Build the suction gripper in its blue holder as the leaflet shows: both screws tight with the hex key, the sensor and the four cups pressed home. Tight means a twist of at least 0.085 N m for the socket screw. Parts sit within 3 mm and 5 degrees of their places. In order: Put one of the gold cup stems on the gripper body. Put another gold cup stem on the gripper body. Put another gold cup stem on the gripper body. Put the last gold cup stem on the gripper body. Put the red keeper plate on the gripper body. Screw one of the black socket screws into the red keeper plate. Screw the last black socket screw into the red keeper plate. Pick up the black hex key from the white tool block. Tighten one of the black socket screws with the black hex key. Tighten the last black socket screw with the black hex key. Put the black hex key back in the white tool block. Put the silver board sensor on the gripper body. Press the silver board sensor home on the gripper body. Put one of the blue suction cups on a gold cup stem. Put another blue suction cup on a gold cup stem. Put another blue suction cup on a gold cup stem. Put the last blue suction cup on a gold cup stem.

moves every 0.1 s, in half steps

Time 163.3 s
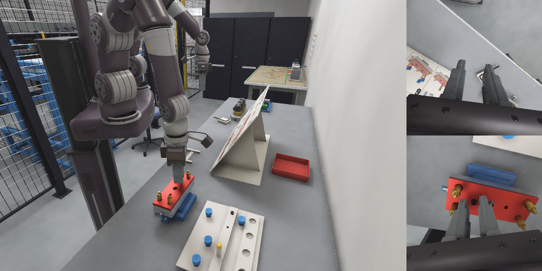C528 R483606375500600500502500400019e463482391 L500571508500600500491500600030e445472510

R506440496500486500505
R514458489500476500500
R525474483500462500500
R538484476500444500500
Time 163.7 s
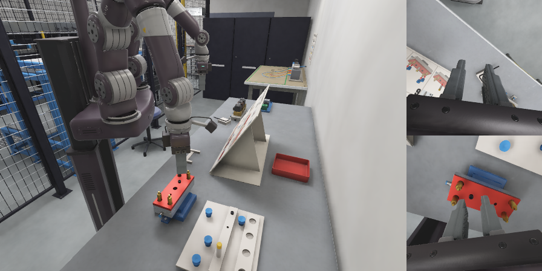C528 R486595373501600500520500402024e459478395 L499571508500600500491500600030e445472510

R544490472500432500500
R544492472500426500500
R543492474500424500500
R541496477500424500500
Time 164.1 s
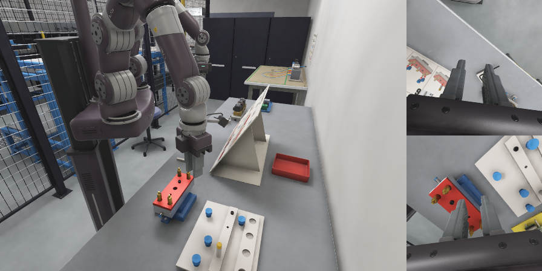C528 R496593367500600500568500426024e463480392 L500571508500600500491500600030e445472510

R537502482498424499500
R533510487498424499500
R532514488500426500500
R533518487501426498500
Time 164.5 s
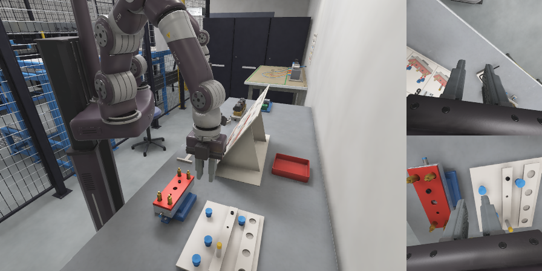C528 R504595363499600500597501475024e469484389 L500571508500600500491500600030e445472510

R537520486501424498500
R540522485499424497500
R542524486498424499500
R542528486498424499500
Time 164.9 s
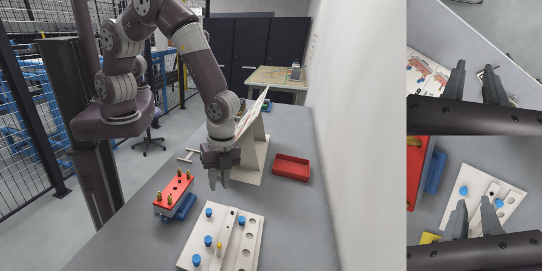C528 R513601360500600500595500531024e476491386 L500571508500600500491500600030e445472510

R540526485500430500500
R536522488501440498500
R526516492499454497500
R515510496499470497500
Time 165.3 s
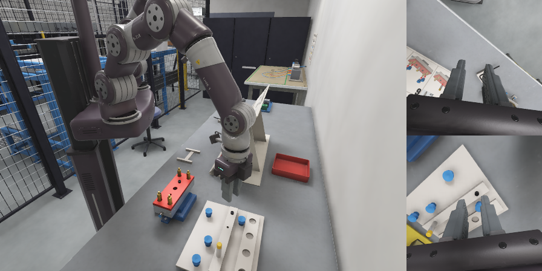C528 R521606357500600500572500570024e482498383 L500571508500600500491500600030e445472510

R509504500498484499500
R502500501500494500500
R500498500
hold
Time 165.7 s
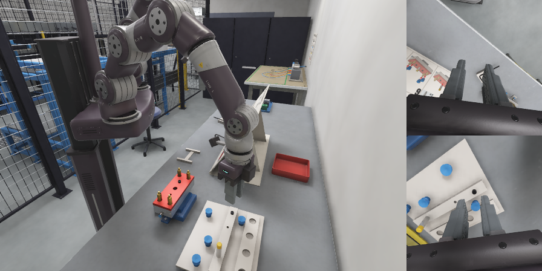C528 R523607357500600500566500575024e483499383 L500571508500600500491500600030e445472510

hold
R497506501498502499500
R497518503498504499500
R498534504500508500500
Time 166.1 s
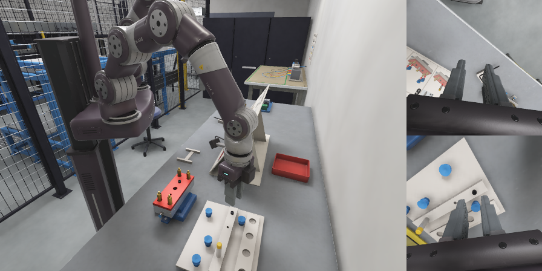C528 R523609357500600500567500574024e483500382 L500571508500600500491500600030e445472510

R499546502500510500500
R500546500500510500500
R498540499
R497530501499504497500
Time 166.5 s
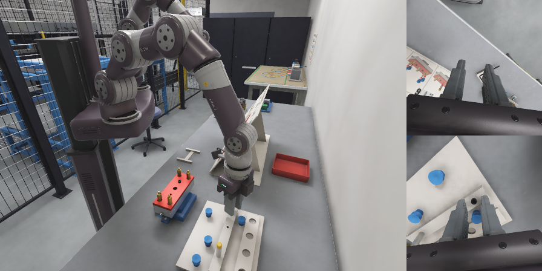C528 R523618357499600500572500570024e487507380 L500571508500600500491500600030e445472510

R497518501
R497506501
hold
hold
R499498502500500500476
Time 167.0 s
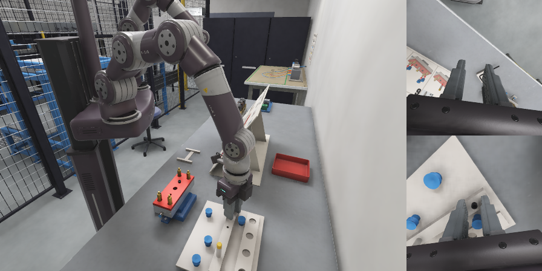C528 R523622356500600500573500569024e487509380 L500571508500600500491500600030e445472510

hold
hold
hold
hold
hold
